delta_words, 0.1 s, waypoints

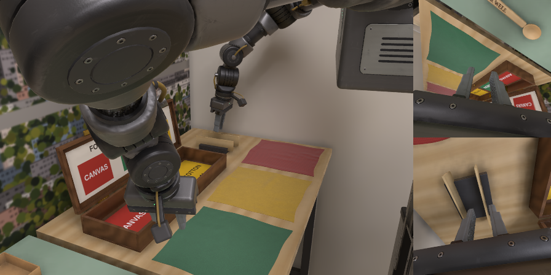R 43 456 1314, -16 99 7, -42 0 -91, 26. L -68 375 554, 7 87 49, -99 1 11, 30. Base. Camera 553, 0 35 93, 100 1 0

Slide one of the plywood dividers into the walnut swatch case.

R right 0 tipright 1 L right 4 down 5 near 4 cw 1 B499500500
